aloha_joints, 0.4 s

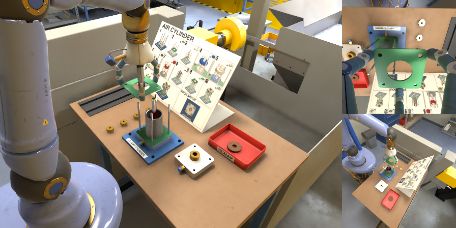R joints -3 5 15 106 -1 69 -36, 424 112 212, 0 0 -100, 58 81 0, 105, tips 0 -59 147, 55 32 146, -51 31 147. Torso joints 503. Base. Camera 1 -407 646, 57 52 -64, 69 -72 3
[-0.056, 0.087, 0.256, 1.856, -0.021, 1.197, -0.634, 0.74, 0.000, -0.059, 0.147, 0.055, 0.032, 0.146, -0.051, 0.031, 0.147, 0.503, 0.000, 0.000, 0.000]

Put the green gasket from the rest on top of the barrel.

[0.000, 0.065, 0.212, 1.884, -0.016, 1.192, -0.735, 0.64, 0.000, -0.053, 0.147, 0.049, 0.026, 0.147, -0.047, 0.027, 0.147, 0.503, 0.000, 0.000, 0.000]
